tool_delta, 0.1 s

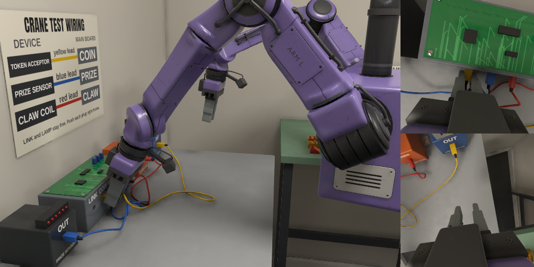R 27 283 1169, -17 98 4, 27 1 96, 26. L -201 386 794, -41 91 7, 20 1 98, 15. Base. Camera 433, 0 28 96, 100 0 0

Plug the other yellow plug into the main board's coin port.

R502500501500500500500 L503500503500501500485 B500500500
